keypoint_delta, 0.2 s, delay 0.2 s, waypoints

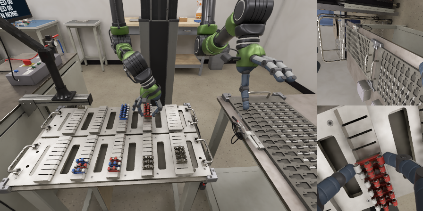R -42 456 542, -11 99 -1, -98 -11 19, 59, tips 0 -27 145, 12 24 150, -12 74 147. L 272 209 334, 6 47 -88, -3 88 47, 126, tips 0 75 145, 12 -74 147, -12 -74 147. Base. Camera 512, 1 61 80, 100 -2 0

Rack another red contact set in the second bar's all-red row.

R500501499487498505514501499t500503499i500495499m500500500 L499499499501501502500503500i500500500m500500500 B500500500
